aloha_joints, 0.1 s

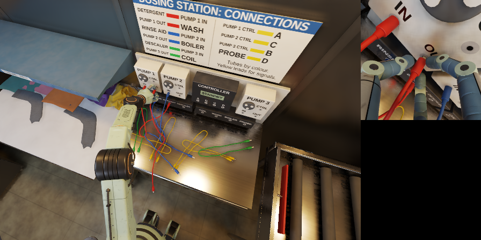R joints -27 38 75 100 -23 -25, 736 275 1088, 84 3 -54, 26 -90 35, 22, tips 0 -20 146, 15 8 145, -18 9 147. Torso joints 280. Base. Camera 199 -141 1909, 44 20 -88, 38 -93 -2
[-0.467, 0.669, 1.305, 1.746, -0.395, -0.430, 0.15, 0.000, -0.020, 0.146, 0.015, 0.008, 0.145, -0.018, 0.009, 0.147, 0.280, 0.000, 0.000, 0.000]

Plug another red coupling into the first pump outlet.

[-0.469, 0.667, 1.342, 1.541, -0.398, -0.224, 0.17, 0.000, -0.020, 0.147, 0.017, 0.010, 0.146, -0.018, 0.010, 0.147, 0.280, 0.000, 0.000, 0.000]
